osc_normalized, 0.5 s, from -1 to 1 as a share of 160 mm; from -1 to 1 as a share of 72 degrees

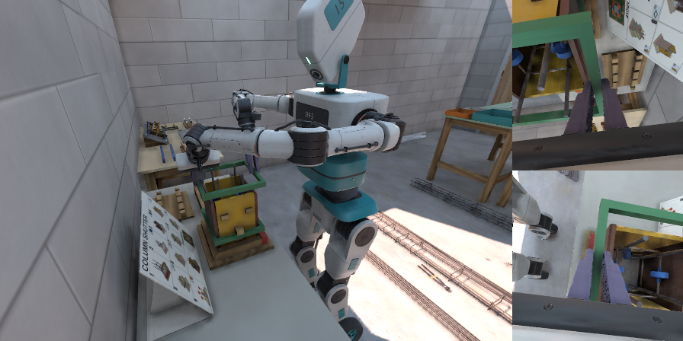R 345 -70 1032, 4 45 -89, 100 3 6, 14. L 567 -68 1035, 2 -59 -81, 100 3 1, 14. Base. Camera 632 719 1439, -32 -84 -44, -93 37 -3

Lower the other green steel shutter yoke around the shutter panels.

[-0.015, 0.001, -0.127, -0.015, -0.001, -0.002, 1.00, 0.006, 0.007, -0.126, -0.017, 0.005, -0.002, 1.00, 0.000, 0.000, 0.000]
